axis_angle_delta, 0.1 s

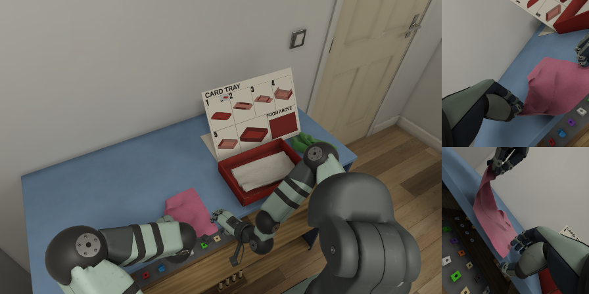R 466 -41 14, 44 13 -89, 86 24 46, 37, tips 12 15 105, 18 64 105, 3 64 106, -11 65 102. L 475 120 90, 21 0 -98, -98 0 -21, 0, tips 11 -39 102, 15 -43 105, 3 -46 104, -11 -40 102. Base. Camera 8 190 911, 63 -33 -71, -46 -89 0

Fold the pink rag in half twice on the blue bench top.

right position: 0.0 0.1 -0.1; gripper: 3.7; thumb: 0.0 0.0 0.0; index: 0.0 0.0 0.0; middle: 0.0 0.0 0.0; ring: 0.0 0.0 0.0
left position: 0.0 0.0 0.0; thumb: 0.4 -1.2 -0.6; index: 0.1 1.2 -0.5; middle: 0.1 0.3 -0.2; ring: 0.0 0.0 0.0
base: 0.0 0.0 0.0
